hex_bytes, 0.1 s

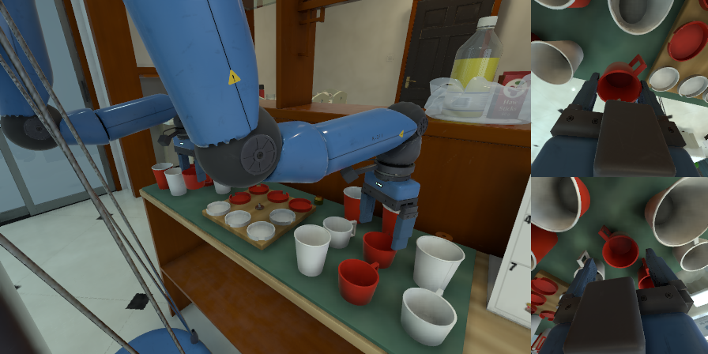R 243 302 430, 1 100 -1, 27 -1 -96, 90. L -235 281 709, 0 100 1, 79 0 -61, 69. Base. Camera 393, -1 38 92, 100 2 0

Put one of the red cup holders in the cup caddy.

8008008008008008000AE8BD8A67957F17F16844DA800800800
